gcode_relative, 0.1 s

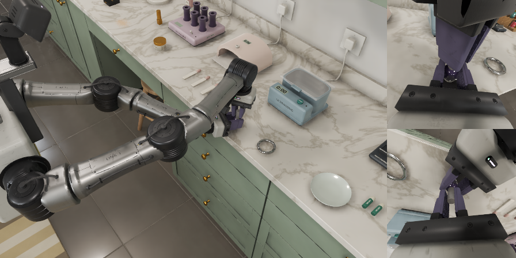R 723 -240 68, 0 0 -100, -52 85 0, 15. L 721 -240 26, 94 -28 -17, -29 -96 0, 27. Base. Camera 131 -868 927, 36 56 -74, 82 -57 -3

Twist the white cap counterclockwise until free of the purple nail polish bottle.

T1 G91 G1 X0.0 Y0.0 Z0.0 A0.0 B0.0 C6.5 S0.0
T2 G91 G1 X0.0 Y0.0 Z0.0 A0.0 B0.0 C0.0 S0.0
